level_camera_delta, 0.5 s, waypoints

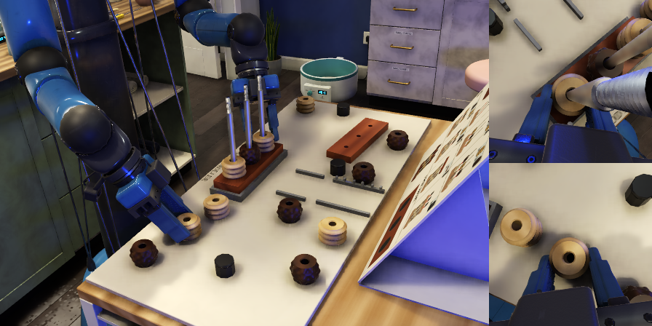R -144 527 717, 55 84 0, -1 0 -100, 43. L 2 499 960, 9 84 -53, -99 0 -16, 42. Base. Camera 559, -4 50 86, 100 7 0

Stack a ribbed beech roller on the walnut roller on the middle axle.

R499494500500500500490 L500501500500500500510
